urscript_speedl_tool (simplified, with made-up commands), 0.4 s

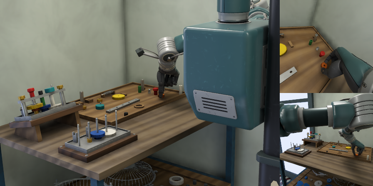R 70 491 1731, -13 99 5, 21 -2 98, 9, tips 16 29 124, 16 61 126, 7 44 64, -10 41 57, -22 41 52. Camera 518, -1 27 96, 100 3 0

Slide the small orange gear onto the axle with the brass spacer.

speedl(in_tool([0.012, -0.009, -0.086, 0.00, 0.00, 0.00]), a=5)
rq_move(255)
set_thumb([0.000, 0.000, 0.002])
set_index([0.000, 0.000, 0.000])
set_middle([0.000, 0.003, -0.002])
set_ring([0.000, 0.006, -0.003])
set_little([0.000, 0.000, 0.000])
